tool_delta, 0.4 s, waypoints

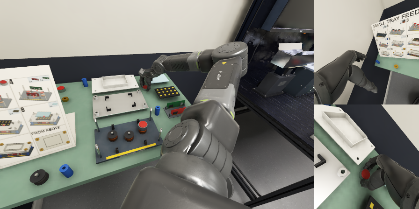R -21 472 669, 0 100 0, -59 0 81, 34, tips 15 21 124, 24 71 125, 7 70 126, -10 40 66, -21 39 60. L -464 174 -27, 0 100 0, 92 0 -39, 96, tips 15 12 123, 21 -106 124, 4 -106 125, -13 -107 122, -28 -104 102. Base. Head -67 40. Camera 488, 7 67 74, 99 -11 0

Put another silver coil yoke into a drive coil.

R500500500500500500482t502518496i499493498m499493497r500500497l500500498 L500500500 B500500500
